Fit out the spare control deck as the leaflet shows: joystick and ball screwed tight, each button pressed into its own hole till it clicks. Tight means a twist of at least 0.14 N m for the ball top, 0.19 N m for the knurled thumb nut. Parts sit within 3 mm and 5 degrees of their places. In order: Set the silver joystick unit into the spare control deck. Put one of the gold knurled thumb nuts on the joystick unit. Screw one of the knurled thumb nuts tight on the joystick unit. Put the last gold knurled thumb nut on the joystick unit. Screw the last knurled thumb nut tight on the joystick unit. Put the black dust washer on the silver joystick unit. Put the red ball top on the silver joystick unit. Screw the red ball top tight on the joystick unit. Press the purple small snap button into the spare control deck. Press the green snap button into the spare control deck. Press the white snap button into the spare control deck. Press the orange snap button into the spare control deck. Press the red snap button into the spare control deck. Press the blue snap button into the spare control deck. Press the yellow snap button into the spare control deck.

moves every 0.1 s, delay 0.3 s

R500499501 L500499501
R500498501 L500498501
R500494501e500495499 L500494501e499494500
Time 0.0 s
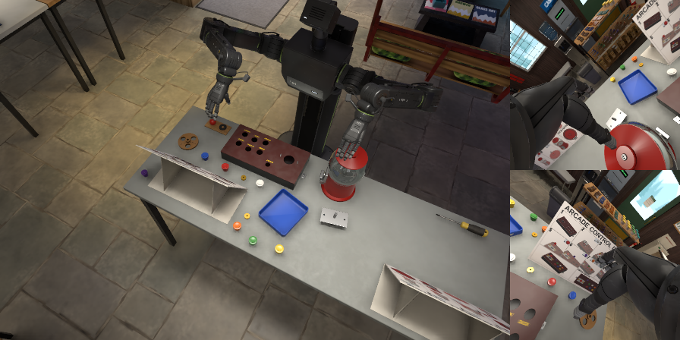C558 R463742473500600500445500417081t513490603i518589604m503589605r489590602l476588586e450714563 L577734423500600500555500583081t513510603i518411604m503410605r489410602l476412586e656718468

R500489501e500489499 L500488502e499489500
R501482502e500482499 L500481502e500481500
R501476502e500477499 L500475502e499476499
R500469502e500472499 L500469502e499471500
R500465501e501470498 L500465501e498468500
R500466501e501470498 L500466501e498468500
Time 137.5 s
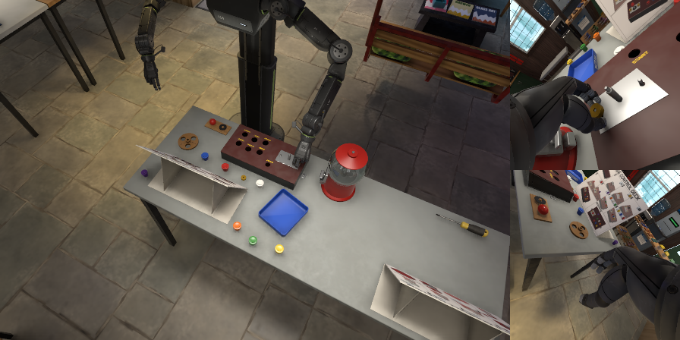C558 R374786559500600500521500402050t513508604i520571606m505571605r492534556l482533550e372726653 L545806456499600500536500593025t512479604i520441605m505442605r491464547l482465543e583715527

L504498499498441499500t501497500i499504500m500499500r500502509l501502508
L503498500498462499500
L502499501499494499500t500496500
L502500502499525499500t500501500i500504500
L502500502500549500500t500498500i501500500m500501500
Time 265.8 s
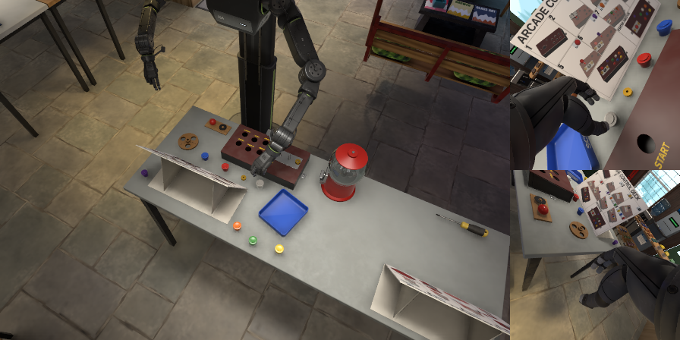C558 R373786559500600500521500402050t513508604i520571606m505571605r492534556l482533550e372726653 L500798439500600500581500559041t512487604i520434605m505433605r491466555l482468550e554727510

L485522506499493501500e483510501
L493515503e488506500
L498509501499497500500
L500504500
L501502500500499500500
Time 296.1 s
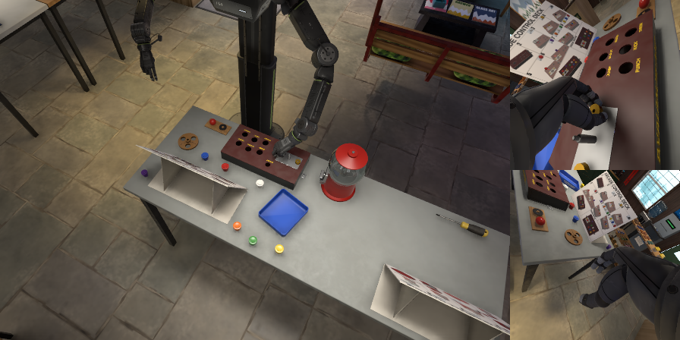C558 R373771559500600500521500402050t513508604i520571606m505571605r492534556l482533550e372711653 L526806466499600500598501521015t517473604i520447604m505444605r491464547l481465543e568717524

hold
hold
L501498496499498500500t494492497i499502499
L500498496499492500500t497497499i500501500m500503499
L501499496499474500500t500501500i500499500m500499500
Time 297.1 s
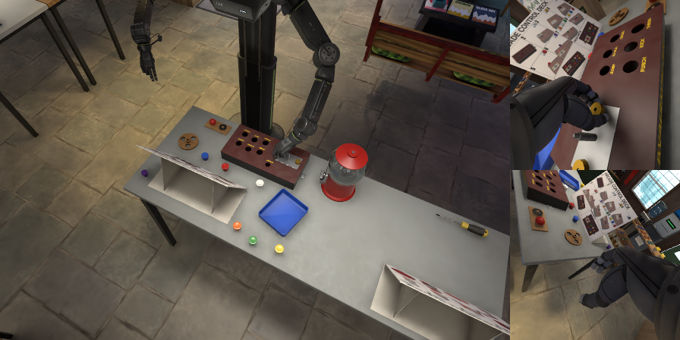C558 R373771559500600500521500402050t513508604i520571606m505571605r492534556l482533550e372711653 L527806465500600500592500538020t518476604i520444605m505443605r491464547l481465543e569717525

L499499501500482500500t499500499e502479486
L497499503500484501500e501485489
L498498503500484501500
L499498502500483501500
L499499501500476501500t501498500
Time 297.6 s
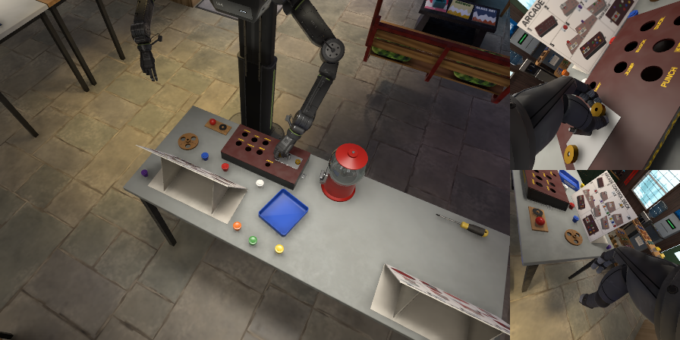C558 R373771559500600500521500402050t513508604i520571606m505571605r492534556l482533550e372711653 L526806464500600499574501567025t516479604i520443605m505441605r491464547l481465543e573711524

L500499500500467500500
L503499499499458500500
L506499498498449499500t500501500
L508499497498439498500t498502500i500499500r500500503l500500502
L508499498499432498500i500498500r500502505l501502504
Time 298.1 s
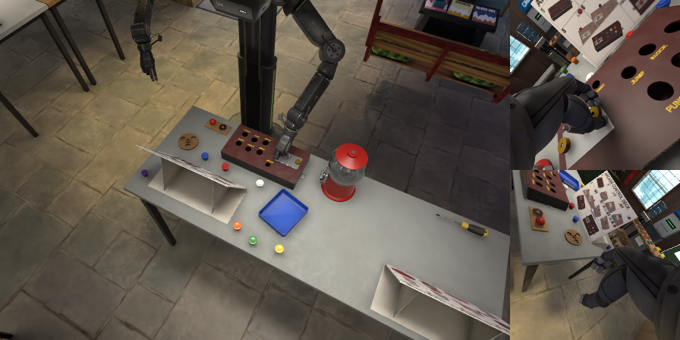C558 R374771559500600500521500402050t513508604i520571606m505571605r492534556l482533550e372711653 L524806466498600500553501585023t516478604i520443605m505441605r491464547l481465543e575715529

L507499500499429499500t497501500i499500500m500501500r500503508l501502507
L504499502499444499500i500499500m501500500r500502506l501502505
L502500503499468499500t499495500i500502500m500502500r500500503
L501500502499501498500t500490499i500504500m500504499r500499498l500500498
L501501502500532499500t501486497i499507499m499506498r500500497
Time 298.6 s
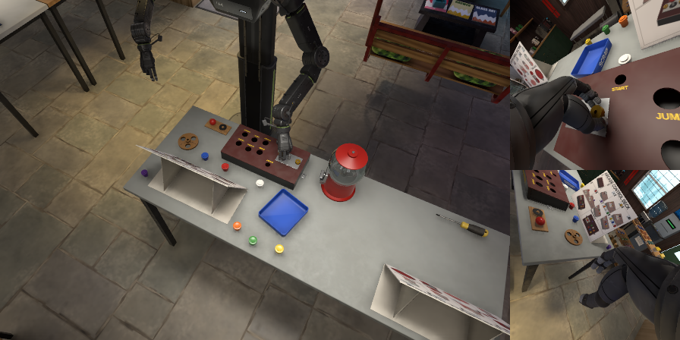C558 R373771559500600500521500402050t513508604i520571606m505571605r492534556l482533550e372711653 L526805464499600499476501597026t514481604i520442605m505441605r491466554l482467549e563736546

L501500501500553499500l501500498e547465483
L501500501500565500500t501486496i499506499m500506499r500500498l501500498
L501500501500562500500r500500498
L502499501500554501500t500487496r500500498l500500498
L502499501500546501500i500504499m500506498r500500498l500500498
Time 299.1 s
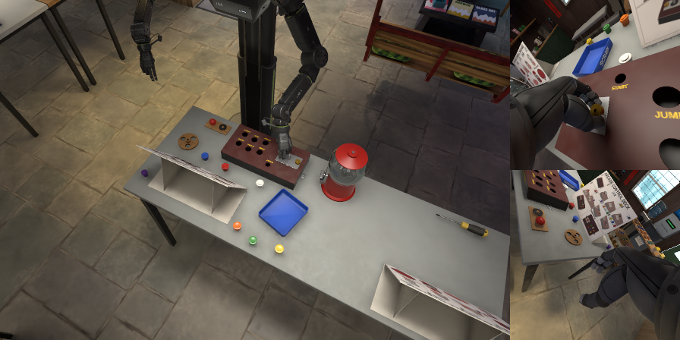C558 R373771559500600500521500402050t513508604i520571606m505571605r492534556l482533550e372711653 L525805465501600498492502600018t514476604i519446605m505445604r492466552l482467547e563737547

L502499501501540501500t498488497i500502499r500500498
L504498500500532501500r500499498l500499498
L508497497500524500500t499488497i500503499m500507497r500499498
L510497496499518500500t499488497e496475475
L508497496499516499500t497489497r500499499l500499499e497492490
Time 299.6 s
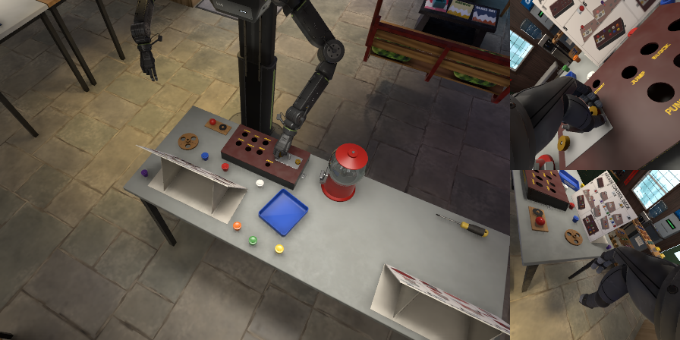C558 R373771559500600500521500402050t513508604i520571606m505571605r492534556l482533550e372711653 L524806466499600499558501581014t514474604i519451604m505446605r492466549l482467545e575718532

L506497496499516500500m499508497e498504502
L505498497499516500500t492490497
L504498497499517501500i499503499r500499499
L504498496499517501500
L504498496499522501500t490491497
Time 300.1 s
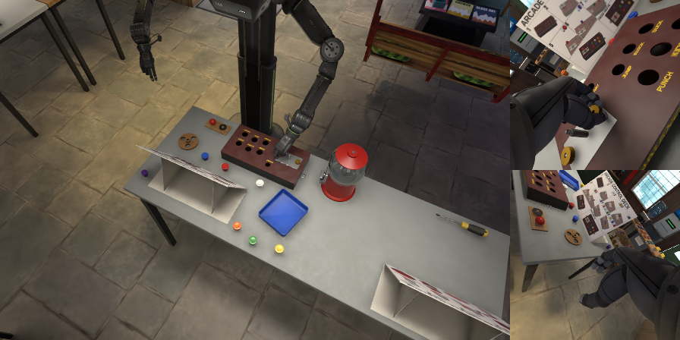C558 R373771559500600500521500402050t513508604i520571606m505571605r492534556l482533550e372711653 L525806466500600500577501564012t518472604i520451604m505445605r492465548l482465543e573710523

L504499496499537500500
L504498496499543500500t494495498i500502499m500505498
L503498496499533501500t499499500i500501500m500501500
L503499495500509501500t500501500i500499500m500499500
L502499496500479501500t499501500i500499500m500499500
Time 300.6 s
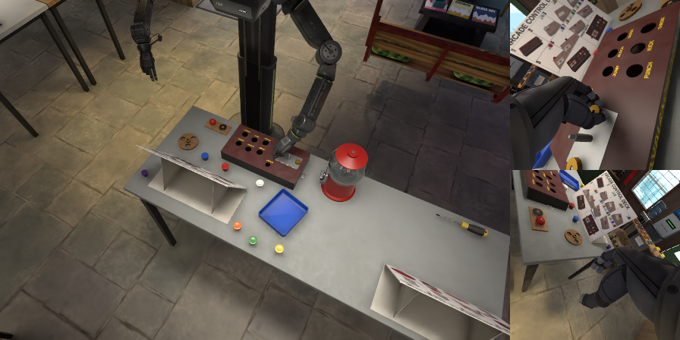C558 R373771559500600500521500402050t513508604i520571606m505571605r492534556l482533550e372711653 L526806466499600500593501537012t518472604i520450604m505445605r492464547l482465543e571715525

L502499497499460500500t498502500i499499500m500498500
L501498499499460500500t497502500i499499500m500497500
L501498500499468501500t497503500i499499499m500497500
L500498500499476501500t497503500m500499500
L500499500499480501500
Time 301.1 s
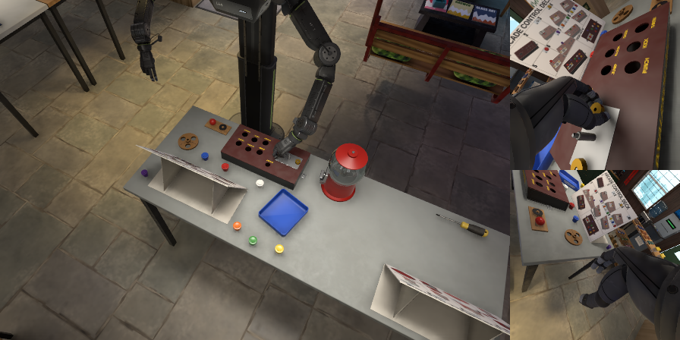C558 R373771559500600500521500402050t513508604i520571606m505571605r492534556l482533550e372711653 L527806465500600500591500542019t521476604i520445605m505443605r492464547l482465543e570716525

L499499501499482501500t499500500e501480485
L497499503500484502500e502492495
L498499503500484502500t500499500
L499499503501481501500t501498499
L500499501500472500500
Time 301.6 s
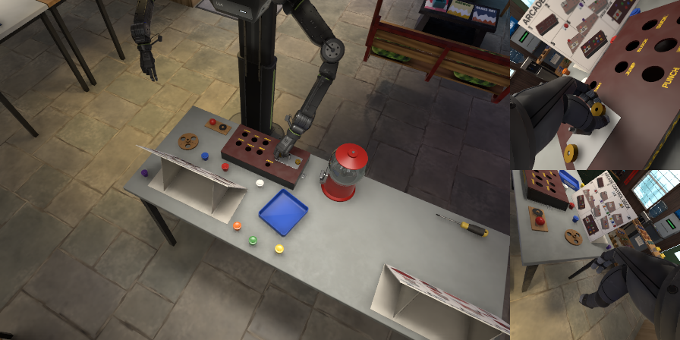C558 R373771558500600500521500402050t513508604i520571606m505571605r492534556l482533550e372711653 L526806464500600498573501568024t518479604i520444604m505441605r492464547l482465543e573710524

L502499499499462499500
L504498497498453499500t498502501i500498501m500499500r500501501l500502502
L507498497498443499500t496503501i500497501r500502505l500502505
L508498498498435499500t495503501i500497501r500501504
L508499499499430499500r500501503l500500502
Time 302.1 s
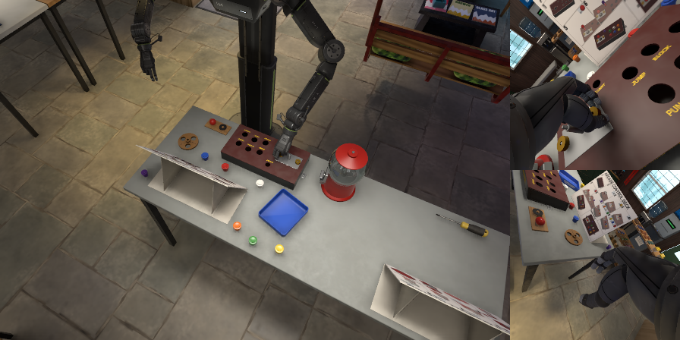C558 R373771559500600500521500402050t513508604i520571606m505571605r492534556l482533550e372711653 L524806465499600500549501587022t518477604i520444604m505441605r492464547l482465543e575717531

L506499501499434499500t498496500i500503500m500504500r500500505l501500503
Li500501500m500502500
L501500502499483498500t500491498i500503499m500503499r500500502l501500501
L501500501500517498500t501487496i500504499m500504498r500500498l500500498
L501500501500543499500t501485496i499505499m500505498l500500498
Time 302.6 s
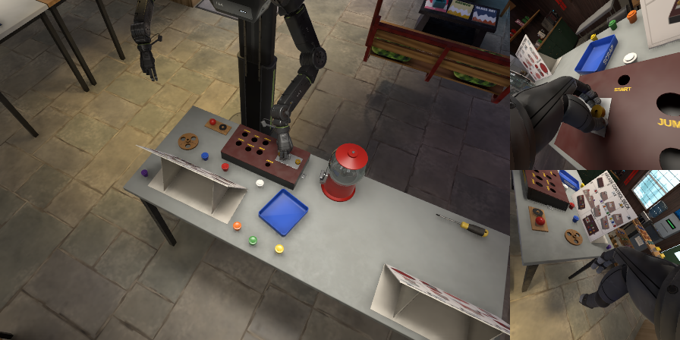C558 R373771559500600500521500402050t513508604i520571606m505571605r492534556l482533550e372711653 L526805464499600499469501595025t513480605i520443605m505442605r492466554l482467548e561738548

L501500500500560500500t501486496r500500498l501500498e552457477
L500499500500565501500t500486496i499505499m500504499r500500498l501499498
L501499500500560501500r500500498
L502499500500551501500t499486496r499500498l500500498
L502499500500545501500i500502499r499500498l500500498
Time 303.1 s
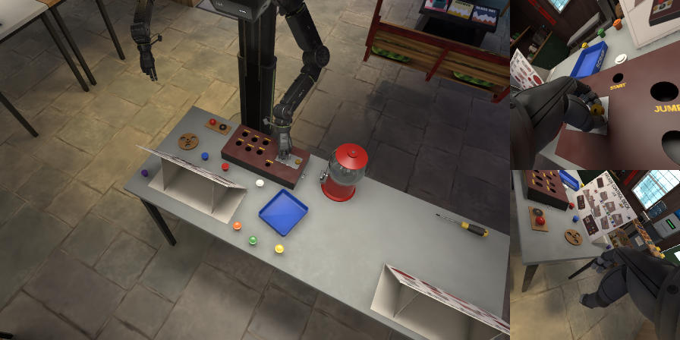C558 R373771559500600500521500402050t513508604i520571606m505571605r492534556l482533550e372711653 L525806465501600498501502600018t514477604i519446605m505445604r492466552l483467547e564736547

L502499500500537501500r500500498
L507498498500529500500t499487496i500501499r500499498
L510497496499522500500i500502500m500505499r500499498l500499499
L509497495499519499500t498489497m500505498
L506497496498518500500t495490497m500507497r500499499
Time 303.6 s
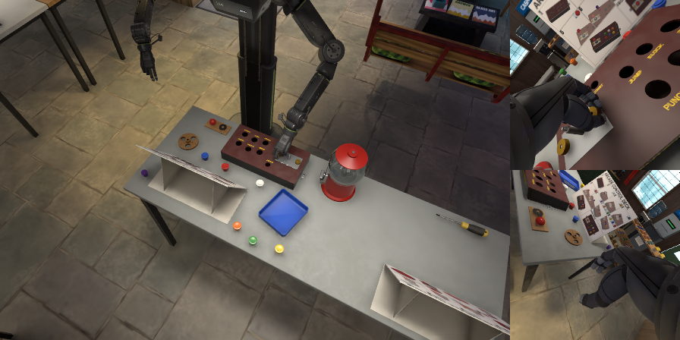C558 R373771559500600500521500402050t513508604i520571606m505571605r492534556l482533550e372711653 L524806466499600500562501578014t514474604i519449603m505446604r492466549l482467544e574716530

L504497496499519500500t492491497i500503499l500499499
L504497497499519501500t490491497r500499499
L504498497499522501500
L504498496499536501500
L503498496499545501500t494494498i499502499m500505498e473516488
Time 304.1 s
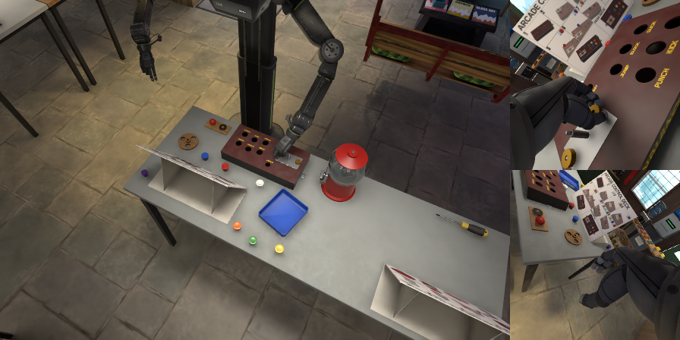C558 R373771559500600500521500402050t513508604i520571606m505571605r492534556l482533550e372711653 L526806466500600500580501560012t519472603i520449604m505445605r492465548l482465543e573712525

L502498496499537501500t498498500i500501500m500502500
L502498496499516501500t500501500i500499500m499500500
L502499496499484501500t500501500i500499500m500499500
L502498497499462500500t498502500i500498500m500498500
L502498499499459500500t497502500i500499500m500497500
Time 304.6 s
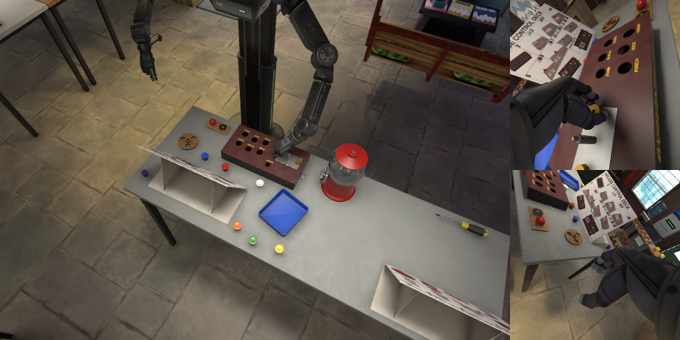C558 R373771559500600500521500402050t513508604i520571606m505571605r492534556l482533550e372711653 L526806466499600500598501520014t520473604i520449604m506444605r492464547l482465543e567718524

L501498500499466501500t497503500i499499500
L500498500499474502500t497502500m500499500
L500499500500479501500i499501499
L499499501500481501500t499500500e501479485
L497499503500483501500e502490494
